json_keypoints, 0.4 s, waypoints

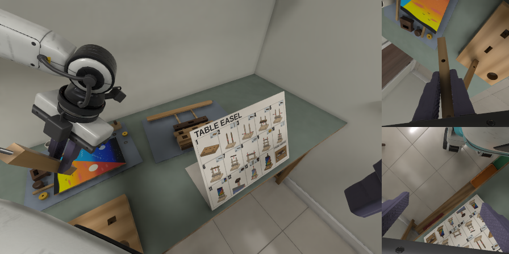R 252 -171 1222, 0 0 -100, 0 100 0, 128. L 228 381 1054, -36 49 -79, -8 -86 -50, 17. Base. Head 20 45. Camera 147 28 1370, 67 24 -71, 34 -94 0
{"right": {"points": [252.2, -171.6, 1342.1, 252.3, -245.4, 1222.0, 252.3, -97.4, 1222.2]}, "left": {"points": [271.2, 322.7, 1149.3, 226.2, 365.2, 1044.8, 229.1, 397.4, 1063.3]}, "base": [0.0, 0.0, 0.000], "head": [0.349, 0.784]}

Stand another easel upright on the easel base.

{"right": {"points": [252.2, -171.6, 1342.0, 252.3, -245.4, 1221.9, 252.3, -97.4, 1222.2]}, "left": {"points": [258.2, 276.1, 1076.8, 202.4, 314.2, 977.1, 212.9, 331.1, 979.8]}, "base": [-0.3, 0.0, 0.000]}
